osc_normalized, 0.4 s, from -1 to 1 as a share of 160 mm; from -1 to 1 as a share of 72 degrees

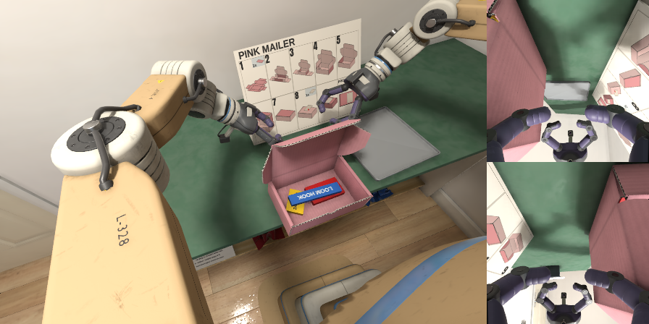R 496 -76 157, -7 74 -67, -100 -1 9, 36, tips 0 -27 130, 0 26 130. L 497 66 157, -5 -74 -67, 100 1 -9, 36, tips 0 27 130, 0 -26 131. Base. Camera 128 240 610, 55 -11 -83, -30 -95 -7

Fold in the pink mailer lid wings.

[0.025, -0.319, 0.005, 0.000, 0.000, 0.000, 0.43, 0.000, 0.000, 0.000, 0.000, 0.000, 0.000, -0.004, 0.325, -0.002, 0.000, 0.000, 0.000, 0.42, 0.000, 0.000, 0.000, 0.000, 0.000, 0.000, 0.000, 0.000, 0.000]
